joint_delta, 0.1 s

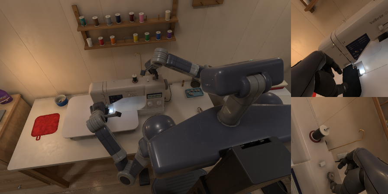R joints -16 89 -59 66 38 -103 34, 527 118 1078, 7 -28 -96, 91 40 -5, 22, tips 15 21 124, 15 73 125, 6 43 74, -10 40 66, -21 40 59. L joints 95 34 -43 115 57 -85 -19, 400 455 973, 31 2 -95, -95 -6 -31, 12, tips 15 -28 125, 15 -66 126, 6 -44 74, -10 -40 66, -22 -39 60. Torso joints 542. Base. Camera -184 306 1749, 63 -11 -77, -22 -97 -4

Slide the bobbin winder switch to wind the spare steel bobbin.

R496504502495501498498501t500500500i500500500m500500500r500500500l500499501 L500500500500500500500501t500499500i500500500m500500500r500500500l500500500 B500500500
